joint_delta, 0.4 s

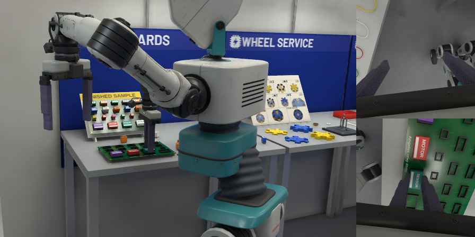R joints 96 38 -107 106 91 -76 10, 435 -153 36, 0 0 -100, 85 -53 0, 27. L joints 13 118 7 118 124 -94 28, 309 391 269, 0 0 -100, 0 -100 0, 128. Torso joints 302. Base. Camera -524 1145 529, 52 -82 -22, -84 -54 3

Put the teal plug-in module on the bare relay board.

R502501504501504495504513 L503499498501500499500500 B500500500
